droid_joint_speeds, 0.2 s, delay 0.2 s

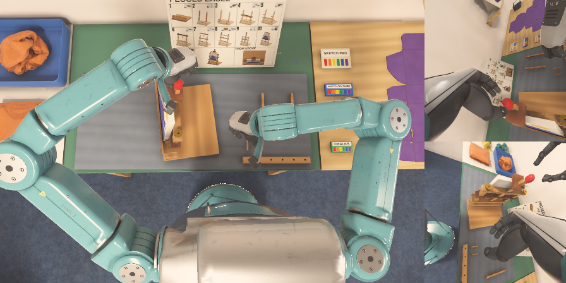R joints 95 19 -68 118 88 -99 50, 325 -21 380, -23 -26 -94, 63 70 -35, 32, tips 15 24 124, 24 71 125, 6 71 125. L joints 127 45 -96 104 103 -74 16, 462 158 472, -1 16 -99, -73 67 12, 36, tips 15 -21 125, 24 -72 126, 7 -72 126. Torso joints 387. Base. Camera 178 80 1154, 18 -1 -98, -1 -100 0

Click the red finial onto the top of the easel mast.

[0.00, -0.01, 0.00, -0.01, 0.00, 0.00, 0.00, 0.66, 0.000, 0.000, 0.000, 0.000, 0.000, 0.000, 0.000, 0.000, 0.000, -0.19, 0.22, 0.30, -0.22, 0.45, -0.06, -0.99, 0.62, 0.000, 0.000, 0.000, 0.000, 0.000, 0.000, 0.000, 0.000, 0.000, 0.000, 0.000, 0.000, 0.00]
